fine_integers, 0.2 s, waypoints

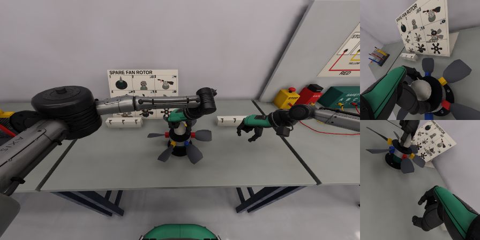R 468 -299 102, -1 0 -100, 70 71 -1, 20, tips 15 23 124, 16 71 126, 6 44 74, -10 40 66, -21 39 60. L 488 -1 136, 0 0 -100, -58 -82 0, 65, tips 15 -7 125, 24 -86 126, 6 -86 126, -10 -40 66, -22 -39 59. Base. Head 0 39. Camera 118 0 536, 73 0 -69, 0 -100 0
46822,-29892,10201,-11934,-28996,58,1958,1506,2267,12447,1561,7070,12568,602,4379,7403,-957,4014,6595,-2096,3880,5974,48823,-73,13644,29901,-9490,33,6463,1471,-656,12455,2401,-8646,12569,590,-8591,12562,-954,-4021,6557,-2164,-3941,5924,0,0,0,9,6814

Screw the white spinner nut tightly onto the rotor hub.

46803,-29881,10224,-12015,-28963,61,2041,1527,2242,12381,1554,7083,12497,597,4400,7373,-963,3936,6533,-2072,3870,5971,48823,-13,13628,29843,-9695,34,5668,1469,-993,12454,2401,-8314,12568,591,-8176,12559,-956,-4021,6561,-2151,-3941,5934,1,43,7,94,6800
